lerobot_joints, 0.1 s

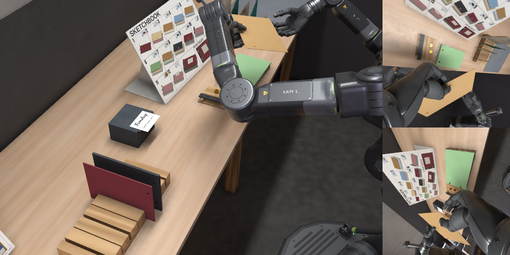R joints 40 21 -17 90 -104 73 -56, 571 -71 267, 25 95 18, 28 11 -95, 24, tips 15 28 124, 21 66 125, 4 66 125, -13 66 121, -28 68 109. L joints 69 37 -49 78 96 -79 111, 565 104 291, -3 -98 -19, -33 -17 93, 0, tips 14 -41 123, 20 -53 125, 4 -51 125, -12 -48 121, -28 -50 109. Torso joints 383. Base. Camera -339 1087 1016, 58 -48 -66, -64 -76 0
{"right_j1.pos": 40.0, "right_j2.pos": 21.1, "right_j3.pos": -16.5, "right_j4.pos": 90.1, "right_j5.pos": -104.1, "right_j6.pos": 73.4, "right_j7.pos": -55.7, "right_grip.pos": 25, "right_thumb_x.pos": 14.6, "right_thumb_y.pos": 27.6, "right_thumb_z.pos": 124.4, "right_index_x.pos": 20.8, "right_index_y.pos": 66.2, "right_index_z.pos": 125.4, "right_middle_x.pos": 4.2, "right_middle_y.pos": 66.3, "right_middle_z.pos": 125.2, "right_ring_x.pos": -12.8, "right_ring_y.pos": 66.5, "right_ring_z.pos": 121.4, "right_little_x.pos": -27.8, "right_little_y.pos": 68.4, "right_little_z.pos": 109.0, "left_j1.pos": 68.6, "left_j2.pos": 36.7, "left_j3.pos": -49.1, "left_j4.pos": 78.5, "left_j5.pos": 96.4, "left_j6.pos": -79.1, "left_j7.pos": 111.2, "left_grip.pos": 0, "left_thumb_x.pos": 14.1, "left_thumb_y.pos": -41.3, "left_thumb_z.pos": 123.5, "left_index_x.pos": 20.4, "left_index_y.pos": -52.9, "left_index_z.pos": 125.2, "left_middle_x.pos": 4.0, "left_middle_y.pos": -50.8, "left_middle_z.pos": 125.1, "left_ring_x.pos": -12.1, "left_ring_y.pos": -48.2, "left_ring_z.pos": 121.0, "left_little_x.pos": -27.5, "left_little_y.pos": -49.6, "left_little_z.pos": 109.2, "t1.pos": 383.0, "forward.pos": 0.0, "left.pos": 0.0, "turn_left.pos": 0.0}

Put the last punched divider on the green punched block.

{"right_j1.pos": 41.0, "right_j2.pos": 19.5, "right_j3.pos": -18.1, "right_j4.pos": 90.1, "right_j5.pos": -106.3, "right_j6.pos": 72.0, "right_j7.pos": -54.0, "right_grip.pos": 23, "right_thumb_x.pos": 14.6, "right_thumb_y.pos": 28.7, "right_thumb_z.pos": 124.3, "right_index_x.pos": 20.8, "right_index_y.pos": 65.8, "right_index_z.pos": 125.3, "right_middle_x.pos": 4.2, "right_middle_y.pos": 65.3, "right_middle_z.pos": 125.2, "right_ring_x.pos": -12.8, "right_ring_y.pos": 65.5, "right_ring_z.pos": 121.4, "right_little_x.pos": -27.7, "right_little_y.pos": 68.0, "right_little_z.pos": 108.9, "left_j1.pos": 68.6, "left_j2.pos": 36.7, "left_j3.pos": -49.1, "left_j4.pos": 78.4, "left_j5.pos": 96.4, "left_j6.pos": -79.1, "left_j7.pos": 111.2, "left_grip.pos": 0, "left_thumb_x.pos": 17.1, "left_thumb_y.pos": -68.3, "left_thumb_z.pos": 109.5, "left_index_x.pos": 19.4, "left_index_y.pos": -34.0, "left_index_z.pos": 116.2, "left_middle_x.pos": 4.9, "left_middle_y.pos": -43.9, "left_middle_z.pos": 121.3, "left_ring_x.pos": -11.4, "left_ring_y.pos": -44.6, "left_ring_z.pos": 119.3, "left_little_x.pos": -27.6, "left_little_y.pos": -49.6, "left_little_z.pos": 109.2, "t1.pos": 383.0, "forward.pos": 0.1, "left.pos": -0.1, "turn_left.pos": 0.0}
